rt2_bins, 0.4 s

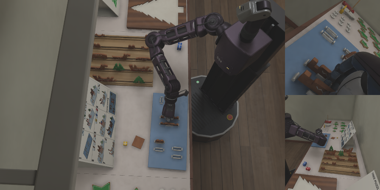R 451 11 46, 3 3 -100, 70 71 5, 5, tips 12 30 105, 20 47 105, 5 48 105, -8 35 51, -18 33 46. Base. Camera 843 269 1485, -23 -29 -93, -80 60 0

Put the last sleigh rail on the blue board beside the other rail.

0 128 128 123 127 128 128 255 128 133 126 127 126 127 128 126 127 128 128 126 128 129 127 128 128 128
